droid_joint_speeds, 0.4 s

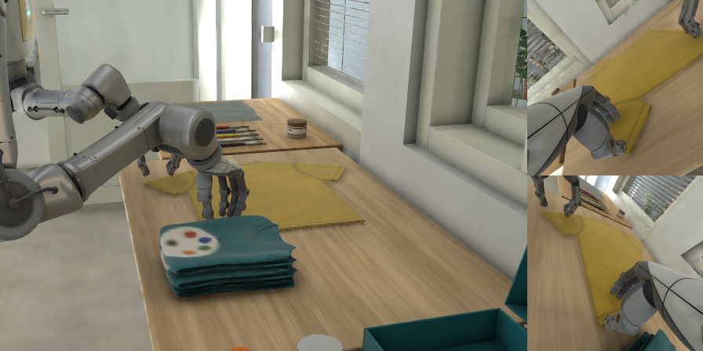R joints -2 26 -29 123 25 -69 -6, 452 -163 37, 0 -1 -100, 72 70 0, 40, tips 14 23 134, 25 79 135, 6 79 135, -11 80 131. L joints -6 30 -55 127 -20 -79 60, 373 144 39, 0 0 -100, -100 0 0, 40, tips 14 -23 134, 25 -79 135, 6 -79 135, -11 -80 131. Torso joints 826. Base. Camera 210 -1319 532, 26 91 -33, 96 -27 1

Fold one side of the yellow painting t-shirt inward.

[0.00, -0.01, 0.00, -0.01, -0.01, 0.01, 0.00, 0.61, 0.000, 0.000, 0.000, 0.000, 0.000, 0.000, 0.000, 0.000, 0.000, 0.000, 0.000, 0.000, -0.01, 0.00, 0.00, -0.02, -0.01, 0.02, 0.01, 0.61, 0.000, 0.000, 0.000, 0.000, 0.000, 0.000, 0.000, 0.000, 0.000, 0.000, 0.000, 0.000, 0.000, 0.000, 0.000, 0.000]
